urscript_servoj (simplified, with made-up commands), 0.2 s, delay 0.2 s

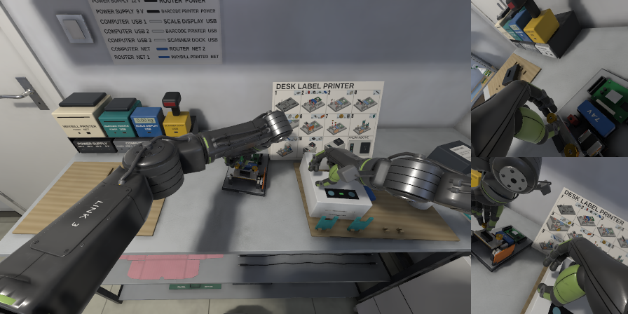R joints 94 77 -103 131 41 -43 74, 462 -231 971, 23 26 -94, 96 8 26, 29, tips 15 25 125, 23 69 125, 6 69 125, -10 40 66, -22 39 59. L joints 82 -9 -88 52 50 -110 123, 563 -11 911, 1 2 -100, -41 -91 -2, 15, tips 16 -33 124, 24 -63 126, 6 -63 126, -10 -40 66, -22 -39 59. Torso joints 408. Base. Head 0 43. Camera 106 -4 1381, 72 0 -69, 0 -100 0
right: servoj([1.6367, 1.3446, -1.8012, 2.2827, 0.7188, -0.7560, 1.2959])
right: rq_move(177)
right: set_thumb([0.015, 0.025, 0.125])
right: set_index([0.023, 0.069, 0.125])
right: set_middle([0.006, 0.069, 0.125])
right: set_ring([-0.010, 0.040, 0.066])
right: set_little([-0.022, 0.039, 0.059])
left: servoj([1.4238, -0.1656, -1.5373, 0.9112, 0.8693, -1.9190, 2.1413])
left: rq_move(215)
left: set_thumb([0.016, -0.033, 0.124])
left: set_index([0.024, -0.063, 0.126])
left: set_middle([0.006, -0.063, 0.126])
left: set_ring([-0.010, -0.040, 0.066])
left: set_little([-0.022, -0.039, 0.059])
set_torso([0.408])
set_base([0.000, 0.000, 0.0000])
set_head([0.0000, 0.7578])

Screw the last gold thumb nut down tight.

right: servoj([1.6362, 1.3461, -1.8021, 2.2821, 0.7188, -0.7535, 1.2949])
right: set_middle([0.006, 0.068, 0.125])
right: set_little([-0.021, 0.039, 0.060])
left: servoj([1.4670, 0.1391, -1.6307, 1.4327, 0.8092, -1.5576, 1.6983])
left: rq_move(224)
left: set_thumb([0.015, -0.037, 0.123])
left: set_index([0.023, -0.060, 0.125])
left: set_middle([0.006, -0.062, 0.124])
left: set_ring([-0.010, -0.041, 0.066])
left: set_little([-0.021, -0.039, 0.059])
set_base([0.000, 0.000, -0.0001])
